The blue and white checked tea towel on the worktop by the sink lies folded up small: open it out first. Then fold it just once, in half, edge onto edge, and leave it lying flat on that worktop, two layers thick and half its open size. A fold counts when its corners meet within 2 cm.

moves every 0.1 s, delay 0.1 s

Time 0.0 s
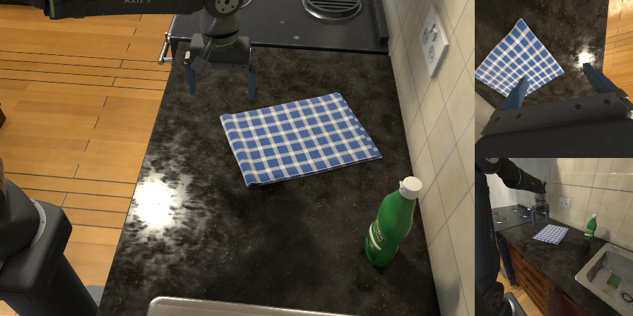C551 R494655420500600500400500509110

hold
R506504501500498500500
R515510503500494500500
R526518504500490500500
R535524506500487500500
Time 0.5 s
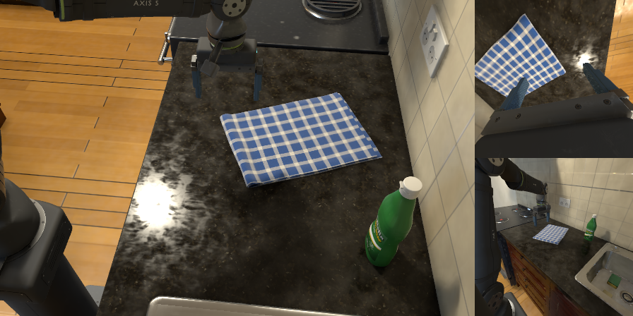C551 R499658421500600500400500502110

R544529508500485500500
R552533510500482500500
R554532509500484500500
R549525508500490499500
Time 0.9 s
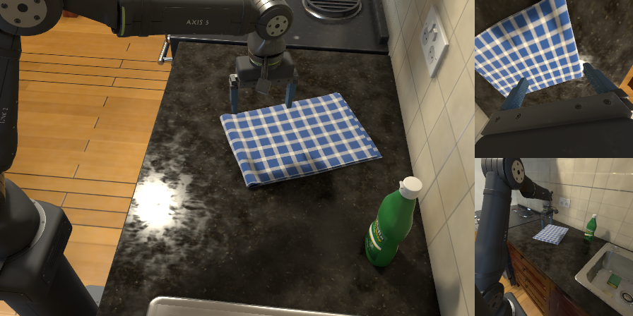C551 R519671425499600500402499479110

R542518507500495499500
R533512506
R523508504
R518506503501500499500
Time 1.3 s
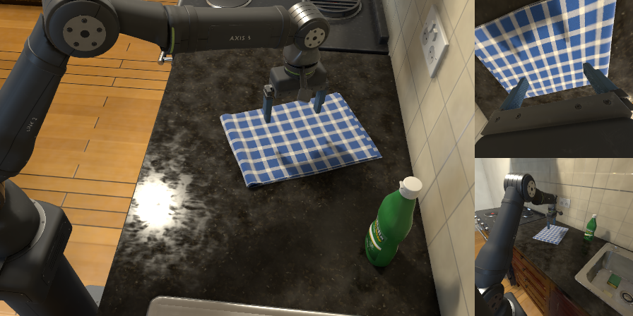C551 R535678428499600499404499472110

R511503502
R505501501
hold
hold
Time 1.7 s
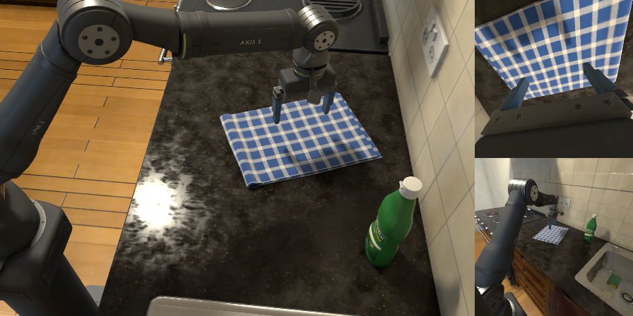C551 R539679428500600500404500472110

R500503500
R500516500
R500529501
R500531501
R500525501
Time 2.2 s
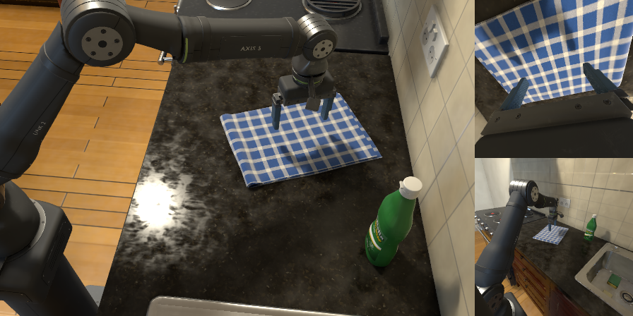C551 R539686429500600500404500472110

R500519501
R500515501
R500510500
R500508500
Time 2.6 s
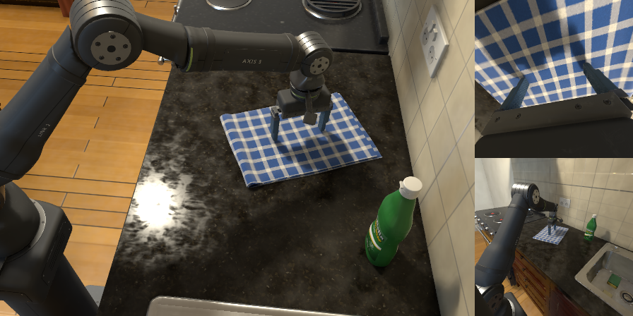C551 R539695429500600500404500472110

R500506500
hold
hold
R493504494500506500500
R485502488500513500500
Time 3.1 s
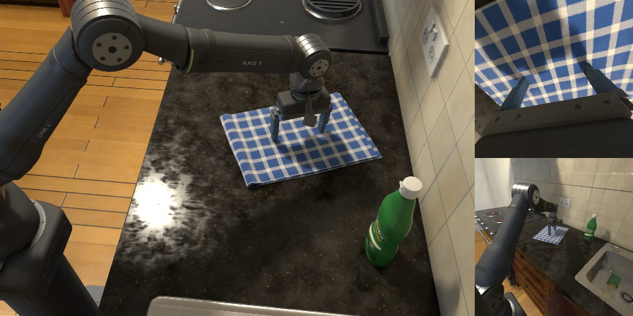C551 R539696429500600500404500473110

R477502481500520500500
R472502477500525500500
R467502473500528500500
R466502472500529501500
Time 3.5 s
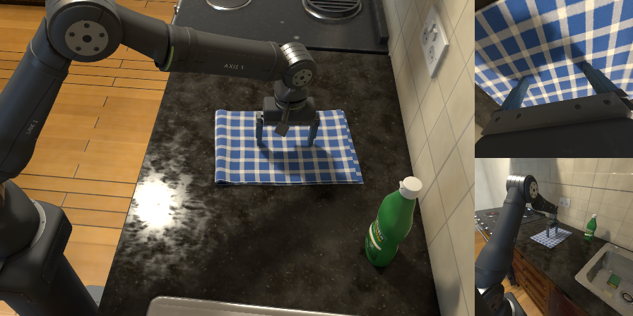C551 R529696420500600500400500504110

R466502472499529501500
R466502472499530500500
R465502472500530500500
R465502471500530501500
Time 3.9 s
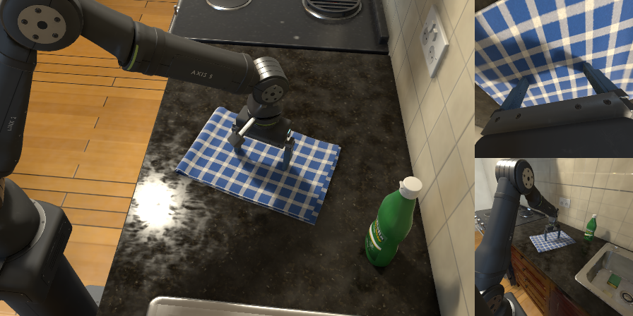C551 R515696408501600500411500546110

R464502471499530501500
R465502471499530501500
R465502471500531500500
R465502471500530500500
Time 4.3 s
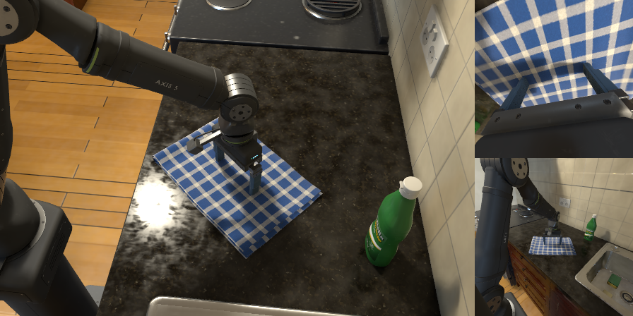C551 R501696396500600500440500580110

R464502471500530501500
R465502472500530501500
R467502473499528501500
R470502476499526501500
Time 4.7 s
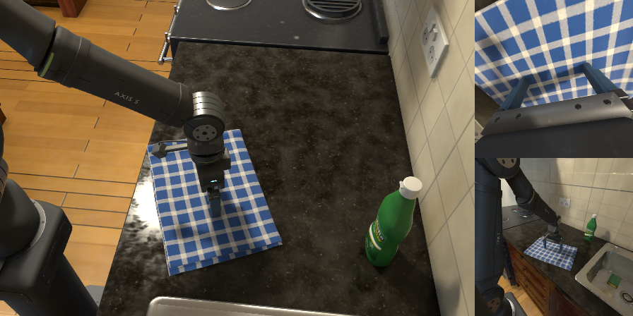C551 R487696384501600500480500598110

R476502481500521501500
R483500485500515501500
R492493489500508501500
R499484491
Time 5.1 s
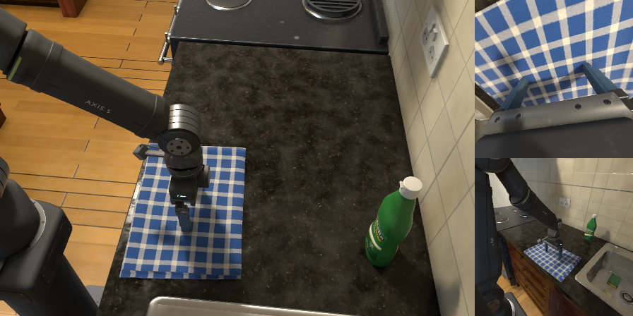C551 R478695376500600500507500600110

R505474488
R510470482500500500460
R517474470500500500460
R523481458499500500460
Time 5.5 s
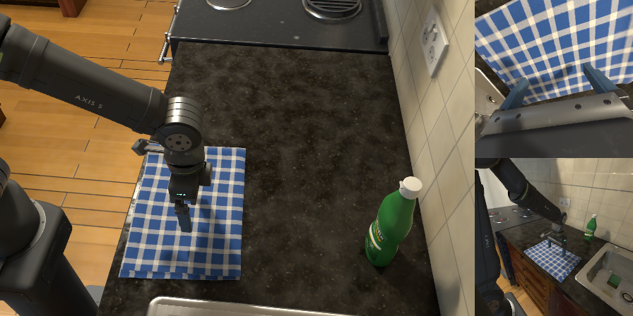C551 R481684370500600501508499600110

R526490451499500500460
R526499452500500500460
R524505457500500500460
R518508467499500500462
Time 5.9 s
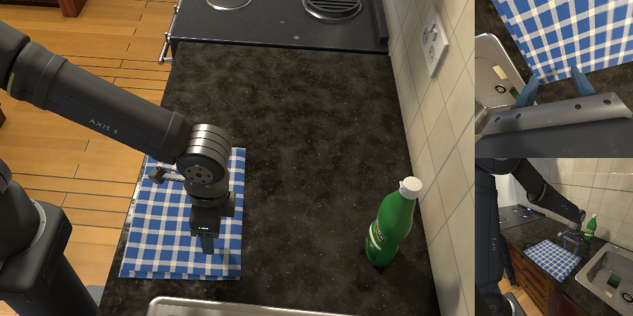C551 R493681349500600501508499600055

R513508475
R511507480
R508505485
R506504488
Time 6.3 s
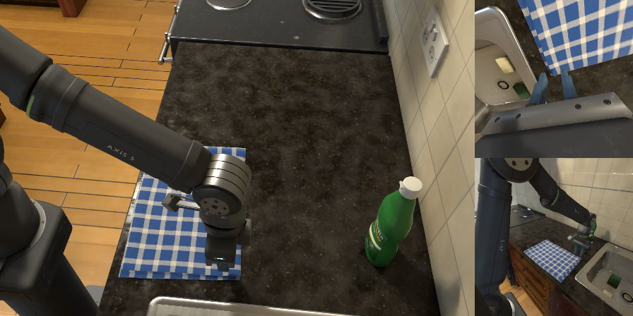C551 R498684339500600500508500600028

R504503494
hold
hold
hold
R504511504503495500500
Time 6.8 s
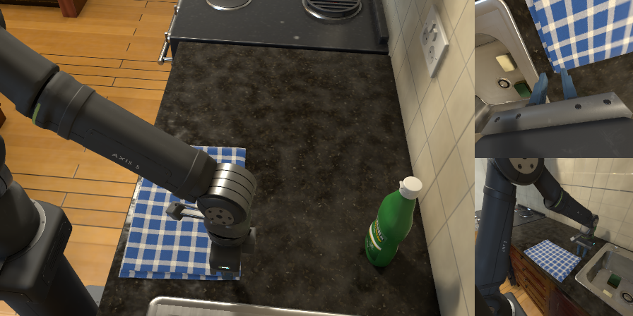C551 R500685337500600500508500600028

R508521508505491500500
R507522506504493500500
R503517503502496499500
R501514501
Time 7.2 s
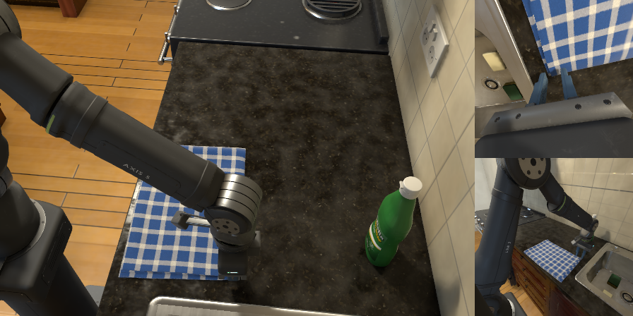C551 R502692339500600505499495600028

R500509500500500500500
R500505500
hold
R500502500500500500490
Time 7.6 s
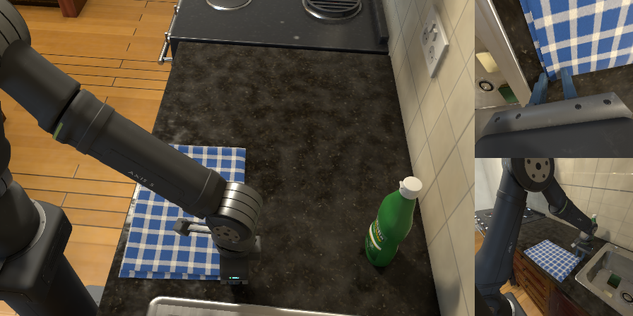C551 R502696339500600505498495600028

R500502500500500500490
R500502500500500500490
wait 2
R500502500500500500491
R500502500500500500491
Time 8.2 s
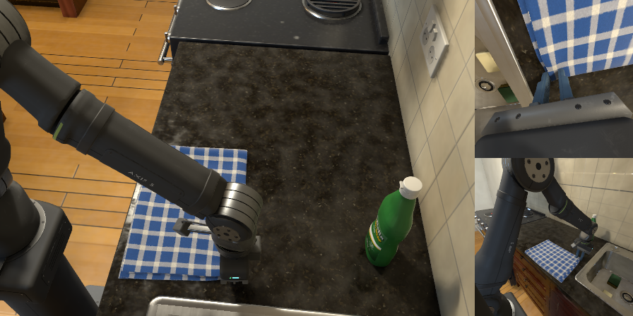C551 R502696339500600505498495600012

R500503500500500500494
R500503500500500500494
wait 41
R500501500
R500497501
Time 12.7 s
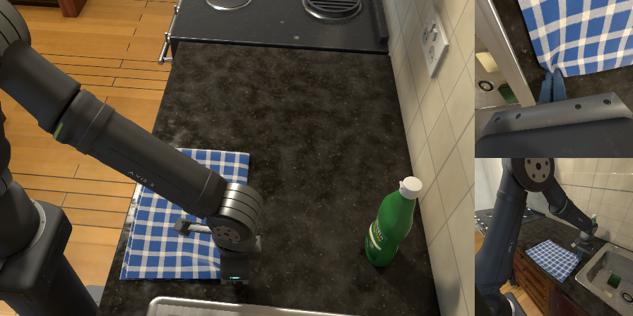C551 R502696339500600506498494600003

R500492502
R500487504
R500487503
hold
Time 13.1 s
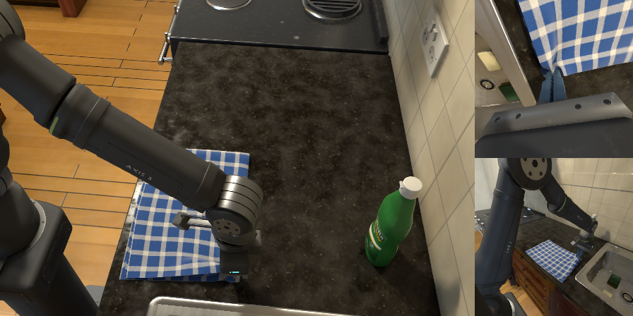C551 R502692341500600505498495600003

hold
hold
hold
R500491511
R501480522
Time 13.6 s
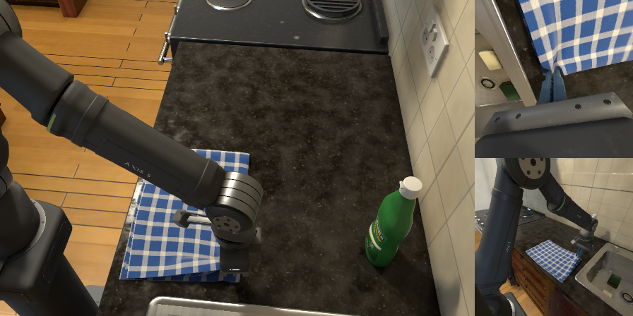C551 R502691341500600505498495600003

R502470530499501500500
R503464536
R504460541500501500500
R504460543
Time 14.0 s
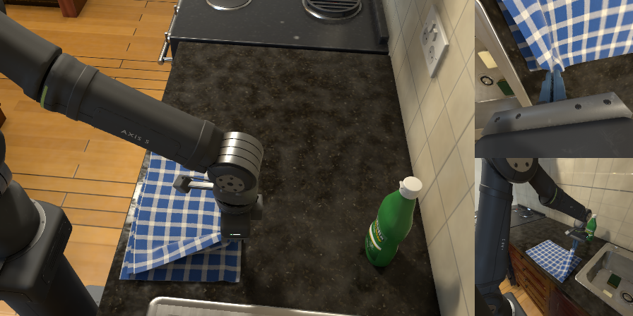C551 R503679353500600504499496600003

R503462544500501500500
R503464545
R504471549500501500500
R505480553
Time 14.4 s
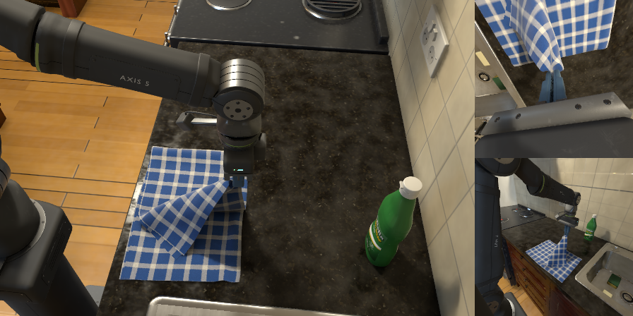C551 R504662372500600504500496600003

R505490558500501501500
R505496559
R505500560500501500500
R504500560
